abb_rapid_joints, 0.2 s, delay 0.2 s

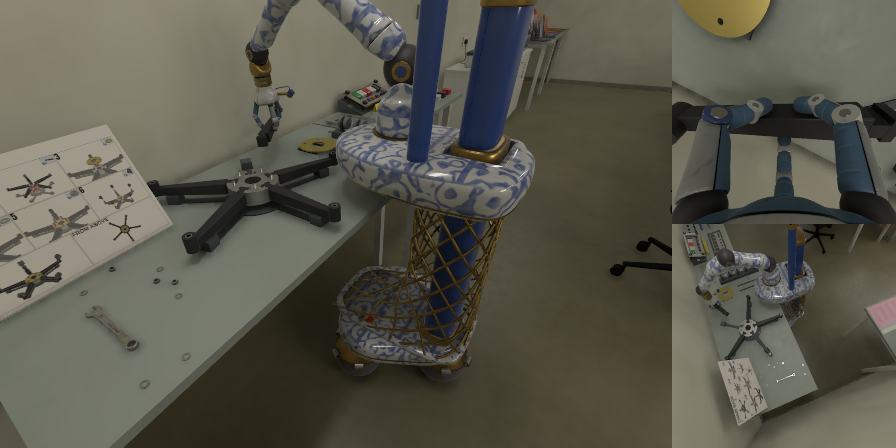R joints -15 44 -16 92 8 44 -93, 575 14 905, 2 -10 -100, -3 99 -10, 35, tips 0 -24 146, 20 9 145, -26 15 147. Torso joints 576. Base. Camera -346 875 1296, 49 -66 -56, -82 -58 -3
MoveAbsJ [-15.3,43.9,-15.7,92.1,7.5,44.5,-93.3], vmax, fine, tool0;
g_MoveTo 35.0;
Set_thumb [0.0,-23.8,145.7];
Set_index [20.5,9.4,144.9];
Set_middle [-25.9,15.3,146.7];
Set_torso [575.7];
Set_base [0.0,0.0,0.0];

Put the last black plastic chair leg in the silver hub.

MoveAbsJ [-27.5,41.5,-15.5,93.1,3.9,47.2,-91.3], vmax, fine, tool0;
g_MoveTo 19.3;
Set_thumb [0.0,-18.5,143.8];
Set_index [13.3,8.8,142.8];
Set_middle [-13.6,7.6,141.7];
Set_base [0.0,0.1,0.0];
